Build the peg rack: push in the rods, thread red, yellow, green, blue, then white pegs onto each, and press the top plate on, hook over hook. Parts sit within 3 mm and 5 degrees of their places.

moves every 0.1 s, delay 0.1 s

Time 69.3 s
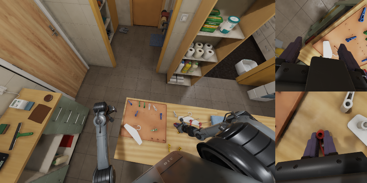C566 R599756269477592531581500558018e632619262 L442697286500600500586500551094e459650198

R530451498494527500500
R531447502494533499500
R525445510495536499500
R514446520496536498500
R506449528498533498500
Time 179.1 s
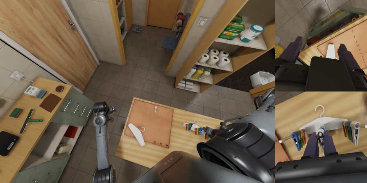C566 R651723255512596526590500457018e644589275 L444699284500600500586500551094e461651196

R499515501
R499505501
hold
hold
R500500500500500500515
hold
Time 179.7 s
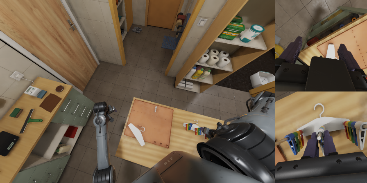C566 R651729255512596526590500457018e642596275 L444699284500600500586500551094e461651196

hold
hold
hold
hold
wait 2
R497488494
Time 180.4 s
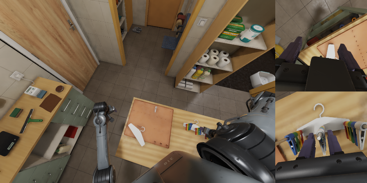C566 R651729255512596526590500457033e642596275 L444699284500600500586500551094e461651196

R492478489
R477481491500499500500
R459492497501498500500
R450504513502498500500
R448513527502497500500
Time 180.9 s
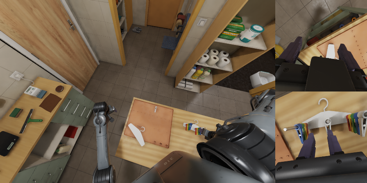C566 R643722252512596526591500457033e643592276 L444699284500600500586500551094e461651196

R447516534501497499500
R447516534501497499500
R447515534502497500500
R447515534502497500500
R447515534501497499500
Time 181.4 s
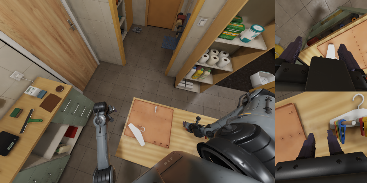C566 R611730269511595530593501463033e638600279 L444699284500600500586500551094e461651196

R448515534501498499500
R448515534501498500500e477524511
R448516534502497500500
R447515534502497499500
R447515532501497499500
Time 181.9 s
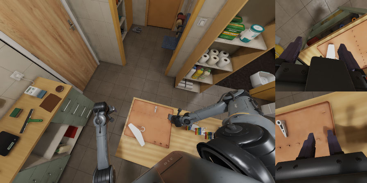C566 R585737286511594533595501467033e627613284 L444699284500600500586500551094e461651196

R448515533501497499500
R451514532501498499500
R461511525501498500500
R474508517
R488504508501499500500
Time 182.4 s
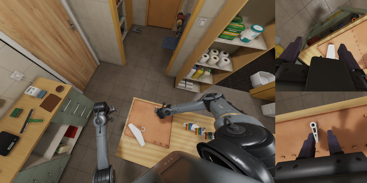C566 R555746305510593537596500473033e609627287 L444699284500600500586500551094e461651196

R496501502
hold
hold
R501509504
R502518508
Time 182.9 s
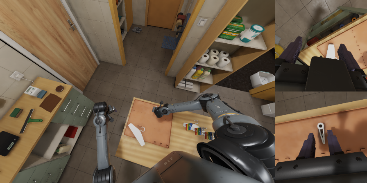C566 R552747307510592537596500474033e606629287 L444699284500600500586500551094e461651196

R502520508
R502518507
R502515506
R501511505
R501506503
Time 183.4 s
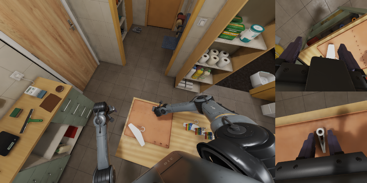C566 R553756311510592537596500474033e600633286 L444699284500600500586500551094e461651196

hold
hold
hold
R500500500500500500476
hold
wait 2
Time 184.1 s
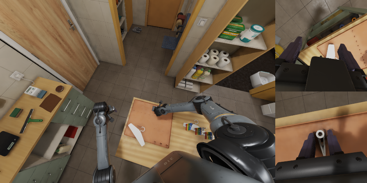C566 R554758312510592537596500474026e599633285 L444699284500600500586500551094e461651196

hold
hold
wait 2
R503487498
R509474494499501500500
R526470485499502500500
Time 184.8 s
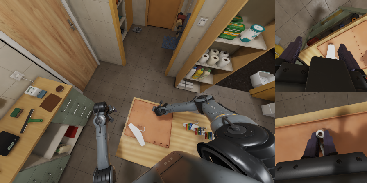C566 R554754311510592537596500474018e601632286 L444699284500600500586500551094e461651196

R540471474498503501500
R549472467497503501500
R551473467498503501500
R550473467498504501500
R551472466497504501500
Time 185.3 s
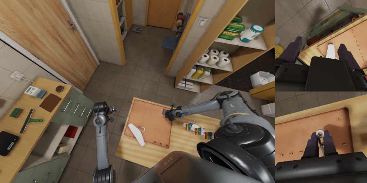C566 R577739296510594533595501468018e623616285 L444699284500600500586500551094e461651196

R551472467497503500500
R551472467498503500500
R550472466498504501500
R550472467498504501500
R549473468498503501500
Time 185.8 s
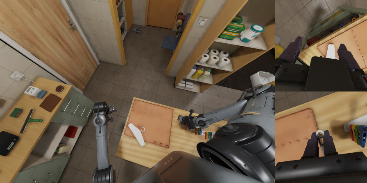C566 R602724280511595529593500462018e639594282 L444699284500600500586500551094e461651196

R547475470498503501500
R537480476
R525486483499502500500
R512493491
hold
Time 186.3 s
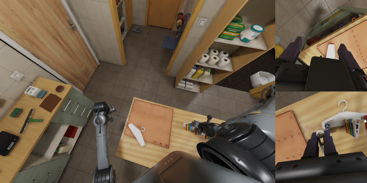C566 R625712265512596525590500457018e644579280 L444699284500600500586500551094e461651196

hold
R500500500
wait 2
R508502500
R515504500
R512504500
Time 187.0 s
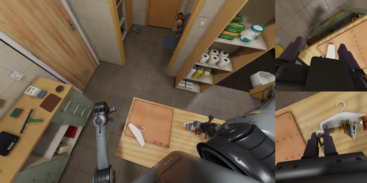C566 R626712265512596525590500457018e644579280 L444699284500600500586500551094e461651196

R504505500
R500507500
R500511500
R500519500
R499527500
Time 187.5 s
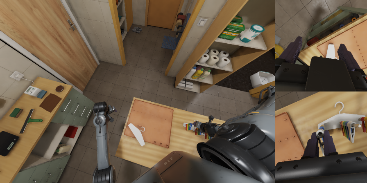C566 R629717265512596525590500457018e644581279 L444699284500600500586500551094e461651196

R499529500
R500526500e494522500
R500515500
hold
hold
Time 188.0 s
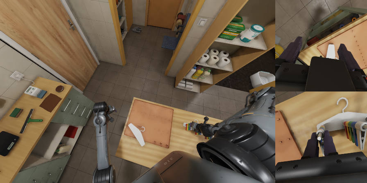C566 R629729265512596525590500457018e641593278 L444699284500600500586500551094e461651196

hold
R500500500
R500500500500500500515
hold
hold
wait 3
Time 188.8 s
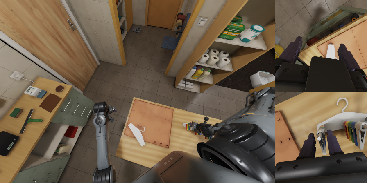C566 R629729265512596525590500457033e641593278 L444699284500600500586500551094e461651196

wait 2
R498489495500500500540
R493478489500499500540
R479479480499496499540
R462486474498493499540
R448497477496490499540
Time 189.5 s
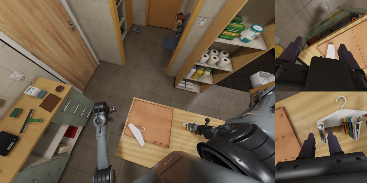C566 R625722260512596524591499460034e642590278 L444699284500600500586500551094e461651196

R442505486495487499540
R437508492495485499529
R437508491495484498500
R438509491495485499500e479534504
R439509491495485499500
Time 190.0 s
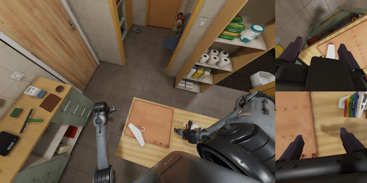C566 R596723252509598519598495481092e637604277 L444699284500600500586500551094e461651196

R439508491495485499500
R439508491495485500500
R438508491495484500500
R439508491495484500500
R439508490495485500500
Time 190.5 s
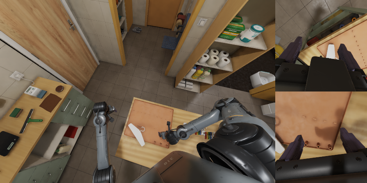C566 R562727248506599513599493511092e623624277 L444699284500600500586500551094e461651196

R439508490495485500500
R439508490495485501500
R439508491496485501500
R440507491496485501500
R443506492496485501500
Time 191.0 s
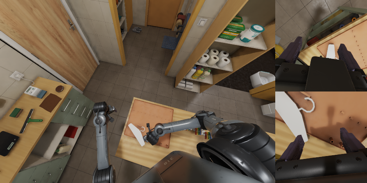C566 R525732242502600505590496543092e601644264 L444699284500600500586500551094e461651196

R456505494497488501500
R469504495498492501500
R485502498
hold
R501500500
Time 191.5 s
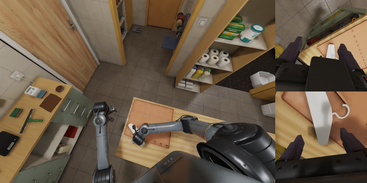C566 R503735239500600500581500559092e582650259 L444699284500600500586500551094e461651196

hold
R500502500
R502511500
R505521499
R507531499e495498509
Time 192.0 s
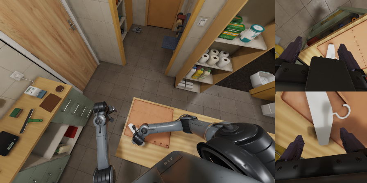C566 R504737239500600500581500559092e581650260 L444699284500600500586500551094e461651196

R507537498e492499506
R504532499
R501524500500500501500
R500517500
R500513500
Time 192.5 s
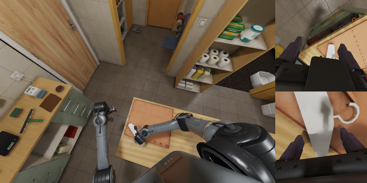C566 R506754238500600500581500559092e576650263 L444699284500600500586500551094e461651196

R500507500
hold
hold
R500500500
hold
R500500500500500500462
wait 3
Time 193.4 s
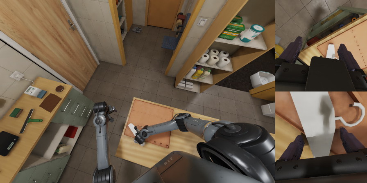C566 R507757238500600500581500559092e574650263 L444699284500600500586500551094e461651196

hold
hold
hold
hold
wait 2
R502487500
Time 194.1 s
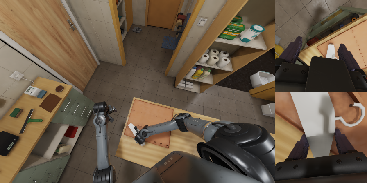C566 R507757238500600500581500559065e574650263 L444699284500600500586500551094e461651196

R508474501500499500500
R528472506500497500500
R548475510500494500500
R559477512500493500500
R561479511500492499500
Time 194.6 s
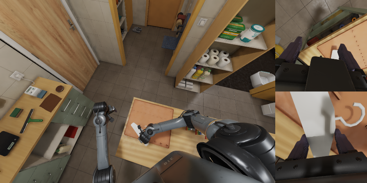C566 R518746241500600500578500563065e589646268 L444699284500600500586500551094e461651196

R561480511500492499500e550468520
R561480512500493500500
R561480511500493500500
R560479512500493500500
R560479512500492500500
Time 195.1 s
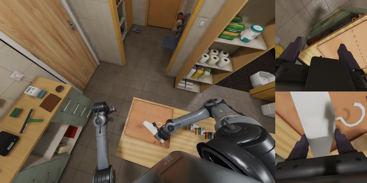C566 R552734247500600500568500573065e616627280 L444699284500600500586500551094e461651196

R560480512500492500500
R560480511500493500500
R560480511500493500500
R561479511500493500500
R560479512500493500500
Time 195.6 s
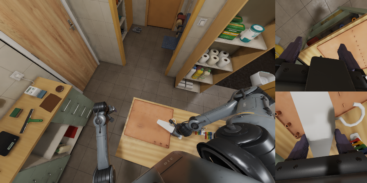C566 R585723253500600500557500582065e636599283 L444699284500600500586500551094e461651196

R560480512500492500500
R560481512500493500500
R561484512501494500500
R563487512501496500500
R563492511500497500500
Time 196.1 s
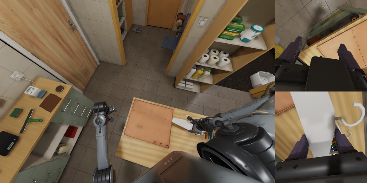C566 R619712260500600500545500589065e644573281 L444699284500600500586500551094e461651196

R563495512
R562498512
R559499512
R547500508
R532500506
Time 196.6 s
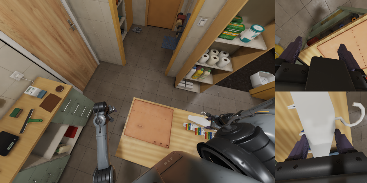C566 R650710265500600500543500590065e644566280 L444699284500600500586500551094e461651196

R516500503
hold
hold
hold
hold
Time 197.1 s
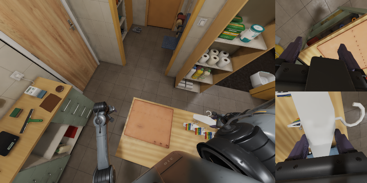C566 R662710267500600500543500590065e644567280 L444699284500600500586500551094e461651196

R500500487
R499501474
R498504470
R499505474500500501500
R500503485
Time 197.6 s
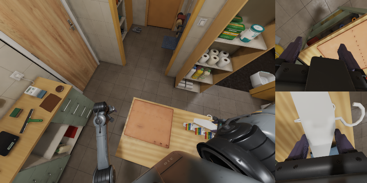C566 R661711257500600500543500590065e645570280 L444699284500600500586500551094e461651196

hold
R500500500
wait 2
R500500500
R500501500
R500503500
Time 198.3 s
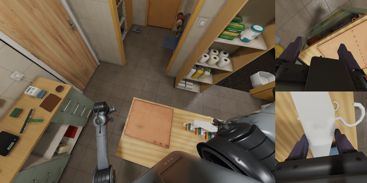C566 R661712255500600500543500590065e645573279 L444699284500600500586500551094e461651196

R500505500
R500505500
R500505500
R499505500
R499505500
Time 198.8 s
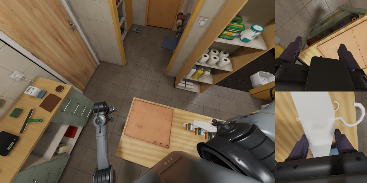C566 R661715255500600500542500591065e645575279 L444699284500600500586500551094e461651196

R500505500
R500505500
R500505501
R500505501
R499505500
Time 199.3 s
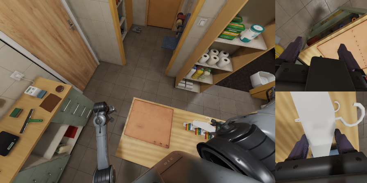C566 R661718255500600500542500591065e644578279 L444699284500600500586500551094e461651196

R499505500
hold
hold
R499503501500500500519
R499501501
R499500501
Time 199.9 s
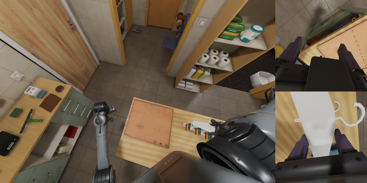C566 R661718255500600500542500591065e644579279 L444699284500600500586500551094e461651196

hold
hold
hold
hold
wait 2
R500489499
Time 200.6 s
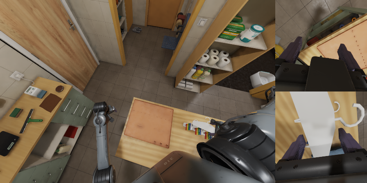C566 R661718255500600500542500591084e644579279 L444699284500600500586500551094e461651196

R498477499
R491467496
R479462491
R471461488e499461498
R469465488e498464497
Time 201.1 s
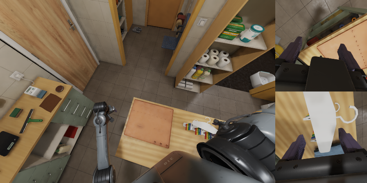C566 R656705253500600500542500591084e644565280 L444699284500600500586500551094e461651196

R475474490e498474497
R483483493
R492491497
R498497499
hold
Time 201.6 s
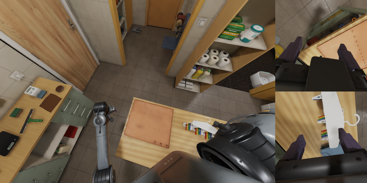C566 R645692248500600500542500591084e644553278 L444699284500600500586500551094e461651196

hold
hold
hold
hold
hold
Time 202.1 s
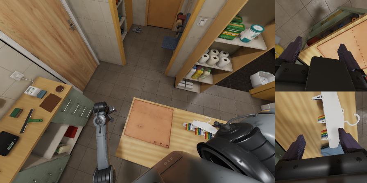C566 R645692248500600500542500591084e644553278 L444699284500600500586500551094e461651196

hold
hold
hold
hold
hold
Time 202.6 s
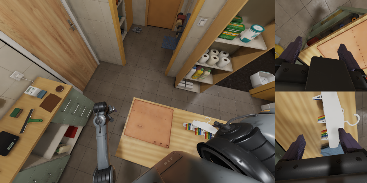C566 R645692248500600500542500591084e644553278 L444699284500600500586500551094e461651196

done
